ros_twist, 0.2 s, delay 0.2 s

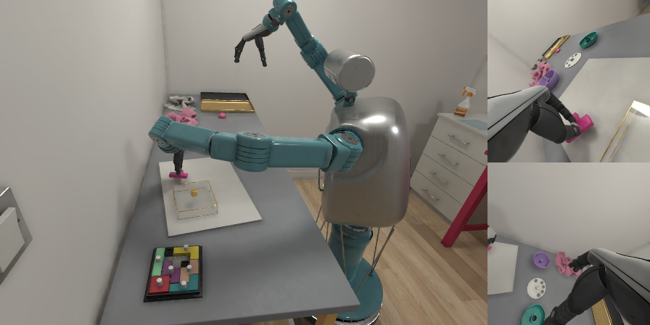R 543 16 407, 0 0 -100, 100 0 0, 96, tips 15 -12 123, 21 106 124, 4 106 125. L 651 356 61, 0 0 -100, -44 90 0, 1, tips 15 -34 125, 16 -56 127, 6 -44 68. Camera 127 1035 584, 32 -81 -50, -91 -41 7

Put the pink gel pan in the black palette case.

right_twist: {linear: {x: 0.000, y: 0.000, z: 0.000}, angular: {x: 0.00, y: 0.00, z: 0.00}}
right_gripper: {position: 0.096}
right_thumb: {thumb_x: 0.000, thumb_y: 0.000, thumb_z: 0.000}
right_index: {index_x: 0.000, index_y: 0.000, index_z: 0.000}
right_middle: {middle_x: 0.000, middle_y: 0.000, middle_z: 0.000}
left_twist: {linear: {x: -0.072, y: 0.104, z: 0.054}, angular: {x: 0.04, y: -0.01, z: 1.07}}
left_gripper: {position: 0.000}
left_thumb: {thumb_x: 0.000, thumb_y: 0.000, thumb_z: 0.000}
left_index: {index_x: 0.000, index_y: 0.000, index_z: 0.000}
left_middle: {middle_x: 0.000, middle_y: 0.000, middle_z: 0.000}
